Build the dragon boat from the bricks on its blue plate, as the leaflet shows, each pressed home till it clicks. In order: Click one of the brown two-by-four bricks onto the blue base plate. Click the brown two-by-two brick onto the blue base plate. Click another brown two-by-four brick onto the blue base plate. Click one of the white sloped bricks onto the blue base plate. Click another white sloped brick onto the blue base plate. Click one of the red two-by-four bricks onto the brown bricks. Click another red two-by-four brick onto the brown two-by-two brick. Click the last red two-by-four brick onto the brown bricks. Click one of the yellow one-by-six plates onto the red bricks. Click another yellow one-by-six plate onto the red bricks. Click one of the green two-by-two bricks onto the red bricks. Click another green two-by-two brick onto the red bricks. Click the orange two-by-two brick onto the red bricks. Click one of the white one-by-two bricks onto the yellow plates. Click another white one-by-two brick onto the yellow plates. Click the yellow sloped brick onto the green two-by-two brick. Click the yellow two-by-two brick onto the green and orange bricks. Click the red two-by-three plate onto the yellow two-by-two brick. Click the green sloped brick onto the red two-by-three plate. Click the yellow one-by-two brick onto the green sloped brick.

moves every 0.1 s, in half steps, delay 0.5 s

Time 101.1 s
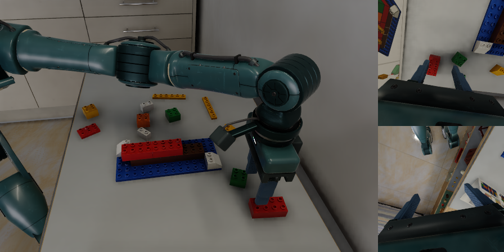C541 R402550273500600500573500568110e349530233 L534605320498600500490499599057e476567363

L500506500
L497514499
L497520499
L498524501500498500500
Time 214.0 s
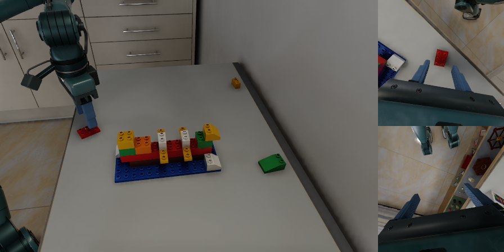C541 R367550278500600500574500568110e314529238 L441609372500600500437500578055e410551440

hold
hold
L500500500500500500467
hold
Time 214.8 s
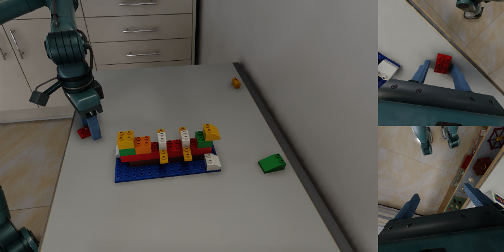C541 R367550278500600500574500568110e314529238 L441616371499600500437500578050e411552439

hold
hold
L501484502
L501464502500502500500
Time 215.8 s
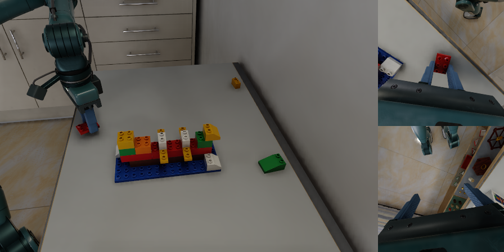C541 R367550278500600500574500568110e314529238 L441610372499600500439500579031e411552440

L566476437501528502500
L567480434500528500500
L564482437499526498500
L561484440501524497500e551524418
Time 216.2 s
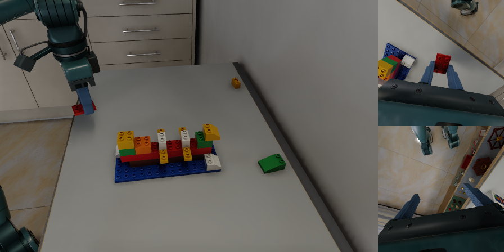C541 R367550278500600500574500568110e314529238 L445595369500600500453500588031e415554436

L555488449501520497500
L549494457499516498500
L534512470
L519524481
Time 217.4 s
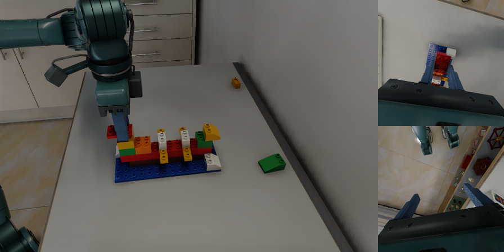C541 R367550278500600500574500568110e314529238 L469593345499600500482500598031e437567406

L500504500
L500506500
L500506500
L499506498
L499508498
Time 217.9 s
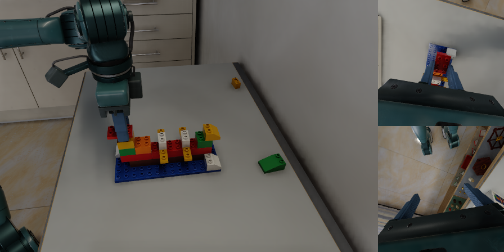C541 R367550278500600500574500568110e314530238 L469593345499600500482500598031e437567407

L500508500
L498506501
hold
hold
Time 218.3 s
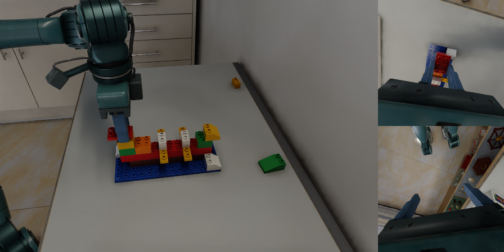C541 R367550278500600500574500568110e314530238 L469594345499600500482500598031e437567407

L498510501
L498514501
L498516501
L498518501
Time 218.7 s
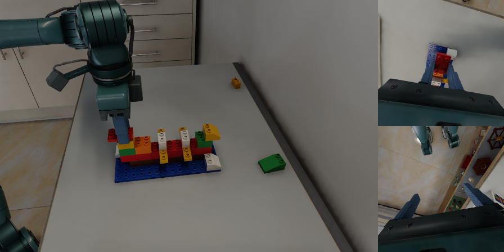C541 R367550278500600500574500568110e314530238 L469595345500600500482500598031e436567407

hold
hold
hold
L499508503
L499504503
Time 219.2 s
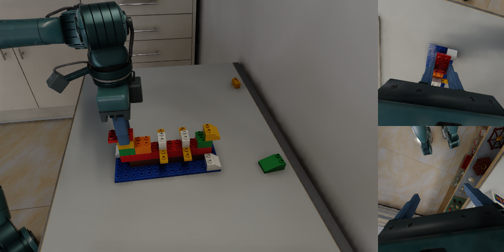C541 R367550278500600500574500568110e314530238 L469596345500600499482501598031e436567408

L499498503
L499494503
hold
L500494500
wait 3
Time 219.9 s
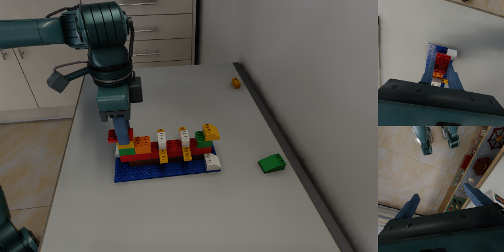C541 R368550278500600500574500568110e314530238 L469595346499600500483500598031e436567408

hold
L500502500
L500506500500500500525
hold
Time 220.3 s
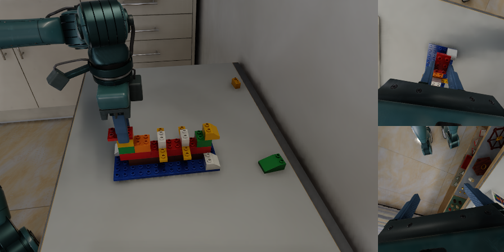C541 R368550278500600500574500568110e314530238 L469595346499600500482500598031e436567407

hold
hold
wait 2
L500498500
L500486500
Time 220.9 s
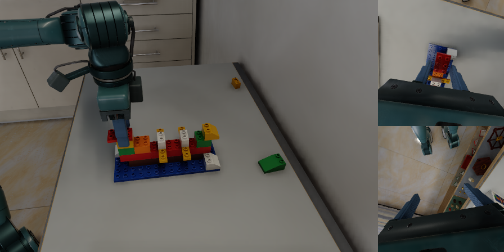C541 R367550278500600500574500568110e314530238 L469595346499600500482500598054e436567408

L499472498
L499458498e505484490
L500454500e504476494
L500468500
hold
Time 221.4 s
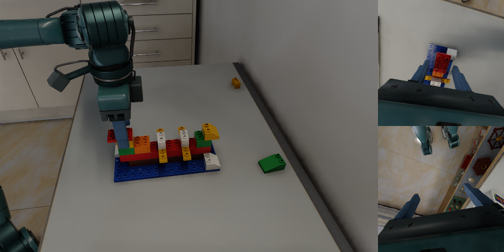C541 R367550278500600500574500568110e314530238 L469594346499600500482500598056e436567407

L500500500
hold
hold
L499500503 B501501499
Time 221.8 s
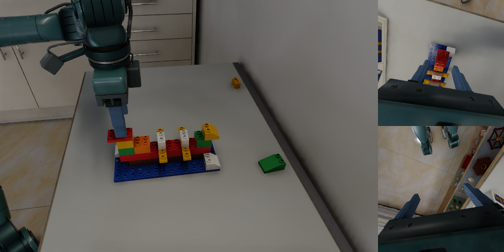C541 R367550278500600500574500568110e314530238 L469586346499600500482500598056e437563406

L496500506 B501503497
L492500509500498500500 B501504494
L489500512500496500500 B502506492
L485500513500496500500 B502507490
L485502518500496500500 B503509488
L481500521500494500500 B503510486
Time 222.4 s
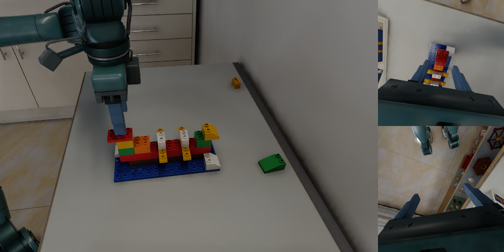C541 R368550278500600500574500568110e314530238 L469586346499600500483500598056e438563406

L478498524500494500500 B504511484
L477500526500492500500 B504512482
L474500530500492500500 B504514481
L472500530500492500500 B505515479
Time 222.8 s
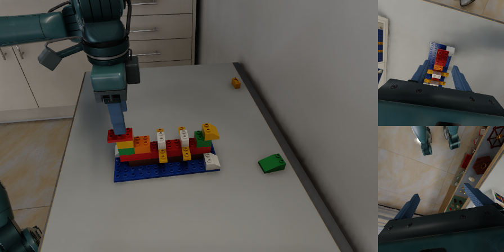C541 R368550278500600500575500566110e314530239 L469586346499600500483500598056e441563407

L472500530500492500500 B505515478
L470502531501492502500 B505515478
L468500531501492502500 B505516477
L469500535500490500500 B505517477
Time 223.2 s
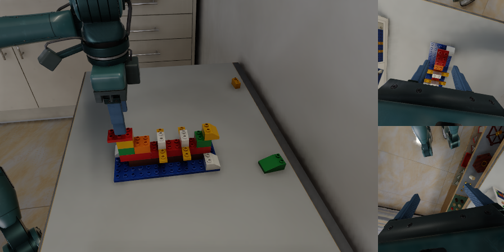C541 R369550277500600500578500562110e313530242 L469586346499600500482500598056e445562410

L471500533500490500500 B505516477
L469500533500490500500 B505516477
L470500531501492502500 B505516477
L473500532501492502500 B505516478
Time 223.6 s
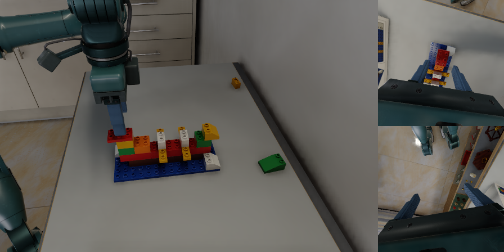C541 R371550277500600500582500557110e313530245 L469586345499600500483500599056e452561412

L473500532500492500500 B505515479
L473500528500492500500 B505513481
L475500525500492500500 B504512482
L478500524501494502500 B504512483
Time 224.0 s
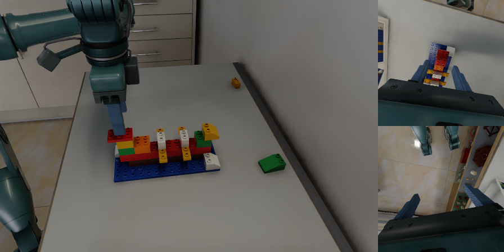C541 R372550276500600500586500551110e312530248 L469586345500600500483500598056e458559414

L480498523500496500500 B503511485
L485500518500496500500 B503509487
L486500515500496500500 B502507489
L489500512500496500500 B502506491
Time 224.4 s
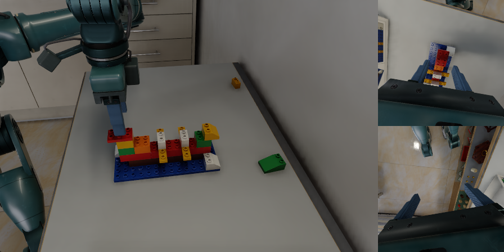C541 R374550275500600500589500546110e312530251 L469586345500600500483500599056e463557415

L492500509 B502505494
L495500504500498500500 B501503496
L496500501
hold
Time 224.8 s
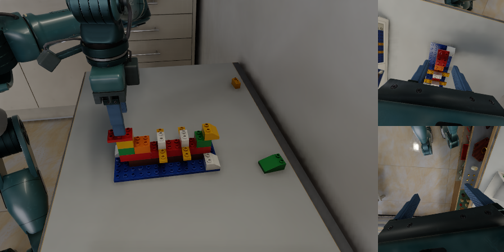C541 R375550275500600500591500542110e312530253 L469586345499600500483500599056e466556415

hold
hold
L517500501
L534502502500498500500
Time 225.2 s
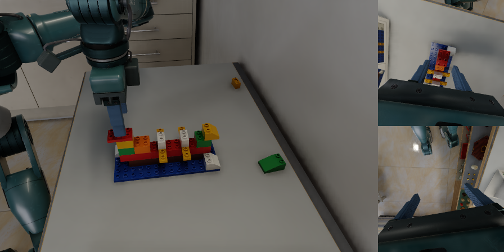C541 R375550275500600500591500541110e312530253 L469586344500600500483500599056e467556415

L549504501
L557506500500496500500
L566504502
L574504501500496500500
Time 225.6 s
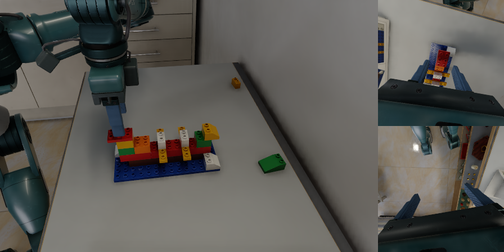C541 R375550275500600500591500541110e312530253 L469586345500600500483500599056e467556416

L582506501
L586508499499496498500
L591508502499496498500
L595508503501496497500
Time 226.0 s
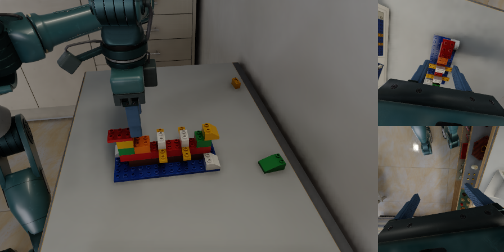C541 R375550275500600500591500541110e312530253 L479587345499600500481500598056e468555415

L601504501501496497500
L603502500499496498500
L603502500499496498500
L599502501499496498500
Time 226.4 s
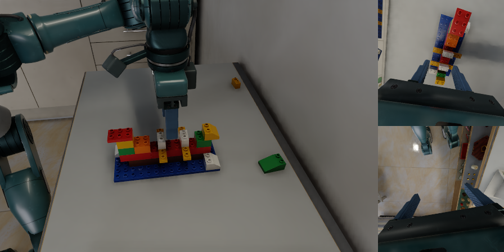C541 R375550275500600500591500541110e312530253 L497588345499600500479500598056e470556411

L595508501
L589516501499496498500
L576528501501496497500
L565536498501496497500
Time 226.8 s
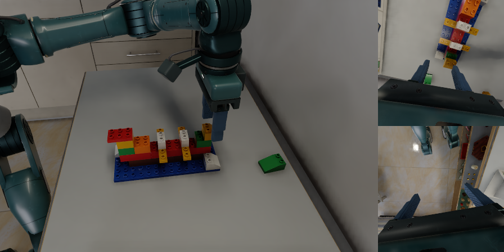C541 R375550275500600500591500541110e312530253 L518589345499600500476500597056e476559400

L550544498
L542548499499498498500
L532544500
L521532500501498497500
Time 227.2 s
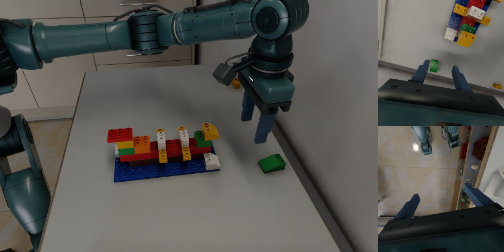C541 R375550275500600500591500541110e312530253 L537592346499600499473500596056e480563386

L513518500501498497500
hold
hold
hold
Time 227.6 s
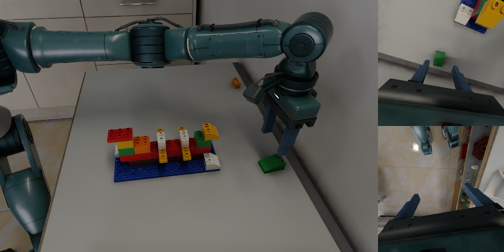C541 R375550275500600500591500541110e312530253 L546601346499600500472500596056e482565378

L500500500
Le499494504
L498500501
L498500501
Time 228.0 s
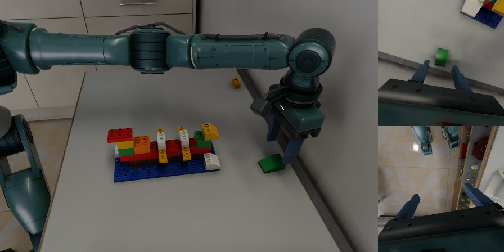C541 R375550275500600500591500541110e312530253 L549604346500600500471500596056e482565377

hold
hold
hold
L499508498
L499518496501502502500
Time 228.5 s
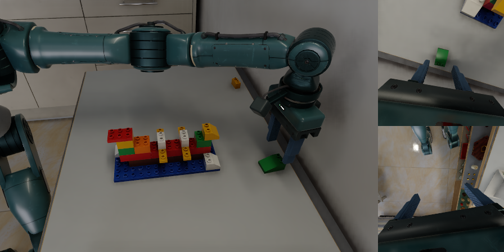C541 R375550275500600500591500541110e312529253 L548604346500600500471500596056e482565378

L499526496
L499530498
L500532500
L499530498
L499524498
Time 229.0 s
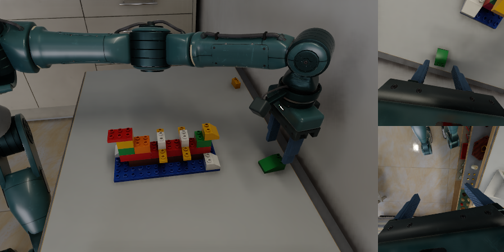C541 R375550275500600500591500541110e312529253 L548606345500600500471500596056e482565377

L498520501
L498512501
L500504500
hold
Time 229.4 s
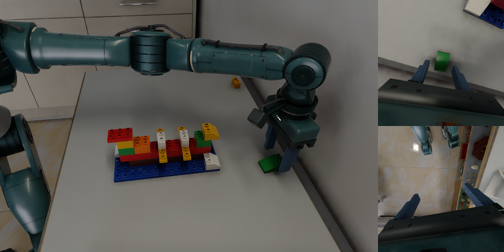C541 R375550275500600500591500541110e312529253 L548612345499600500471499596056e481567378

L500500500500500500466
L500500500
hold
hold
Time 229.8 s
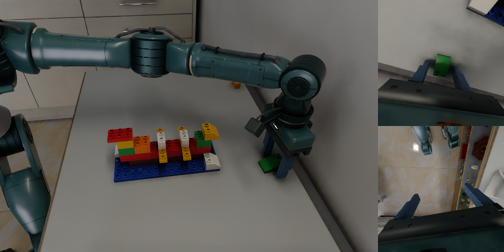C541 R375550275500600500591500541110e312529253 L548616345499600500472499596056e481568379

hold
hold
hold
hold
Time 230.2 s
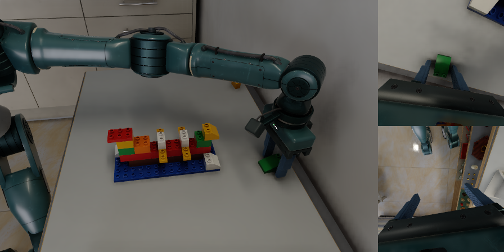C541 R375550275500600500591500541110e312529253 L548615345499600500472499596040e481568379

L499486498
L499472498
L499460498
L500454500500502500500
L501444502
L498438501500502500500
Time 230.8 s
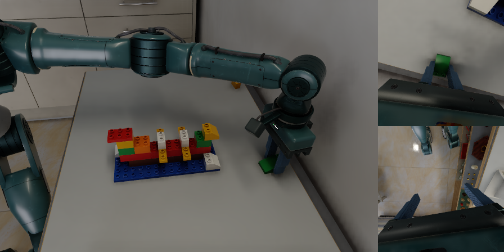C541 R375550275500600500591500541110e312529253 L548615345499600500472499596031e481568378

L485438501500502500500
L469442502500502500500
L444450503500502500500
L425462503501504502500
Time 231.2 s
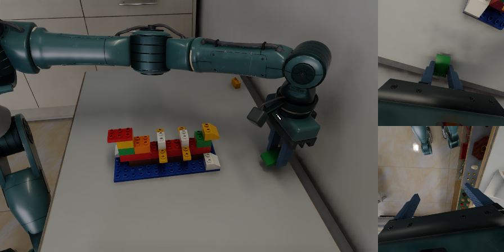C541 R375550275500600500591500541110e312529253 L548606345499600500472500596031e482565377

L415470504501504502500
L415474503499504503500
L412480501
L410488500499504503500e477486558
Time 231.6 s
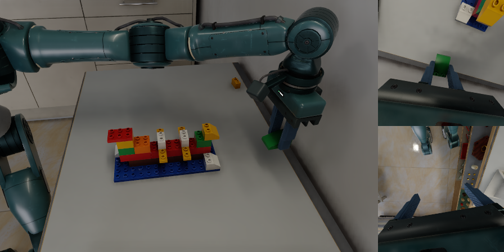C541 R375550275500600500591500541110e312529253 L544594345500600500473500596031e481563382

L406496497
L404498495499504503500
L406496495e479490540
L406494497501504502500
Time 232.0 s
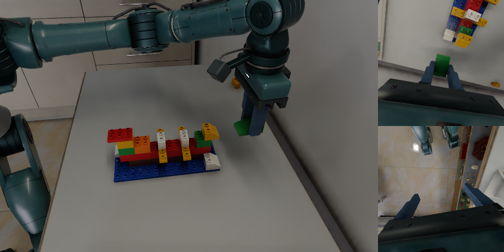C541 R375550275500600500591500541110e312529253 L526587346500600500476500597031e477560397

L409494498
L411498499499502503500
L416498500499502503500
L420500501
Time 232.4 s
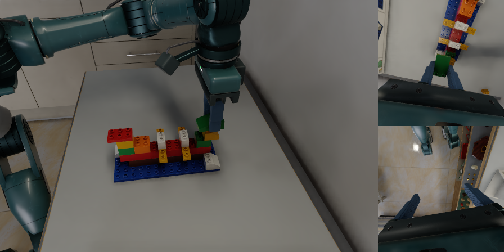C541 R375550275500600500591500541110e312530254 L507586345500600500479500598031e472557408

L427498501501502502500
L431498501499502503500e487486517
L441502500e486478515
L451510499
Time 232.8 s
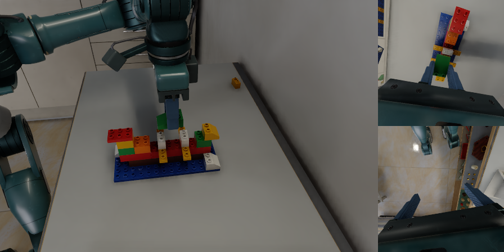C541 R375550275500600500591500541110e312530254 L488585345500600500481500598031e468555414

L470522497
L487528498
L496524499
L500514500
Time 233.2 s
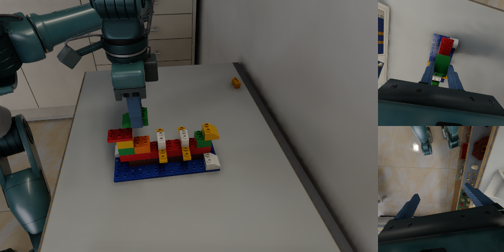C541 R375550275500600500591500541110e312529253 L473585346500600500482500598031e466553417

L500508500
L500506500
hold
hold
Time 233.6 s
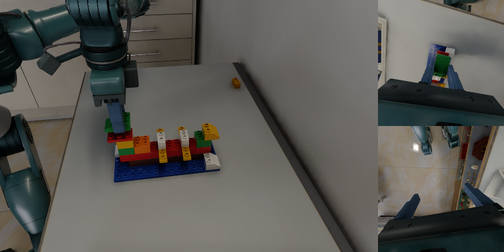C541 R375550275500600500591500541110e312529253 L468589346499600500482500598031e464552418

hold
L502500499500502500500
hold
L499504498
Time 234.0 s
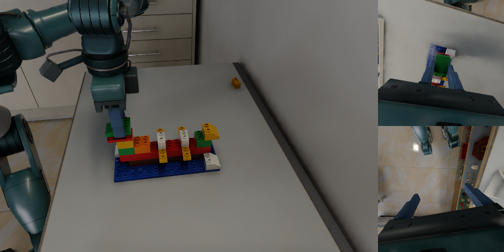C541 R375550275500600500591500541110e312529253 L468591346499600500482500598031e464551419

L499506498
L500508500
L500508500
L500508500
hold
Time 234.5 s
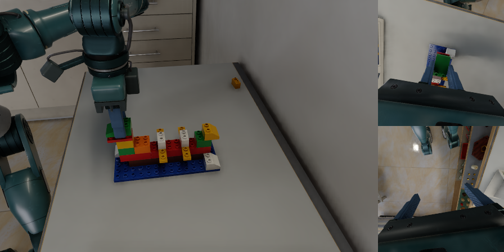C541 R375550275500600500591500541110e312529253 L468591345499600500483500599031e464551419

hold
L500512500
L500516500
L500520500
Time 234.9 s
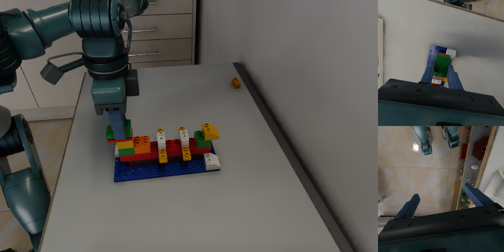C541 R375550275500600500591500541110e312529253 L468592345499600500483500599031e464551419

L501522502
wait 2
L501512502
L501504502
L501502502
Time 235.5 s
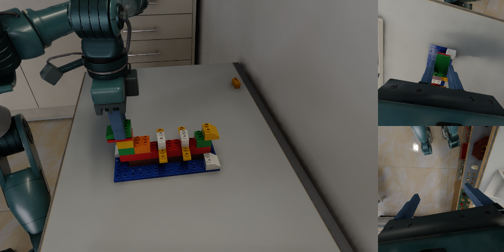C541 R375550275500600500591500541110e312529253 L468592345500600500483500599031e464551419

hold
hold
hold
L501504502
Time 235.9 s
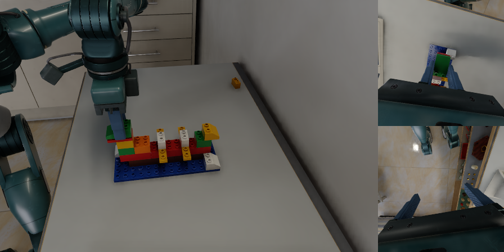C541 R375550275500600500591500541110e312530253 L468592345499600500483500599031e464551419

L501506502
hold
hold
L501510502
L501514502
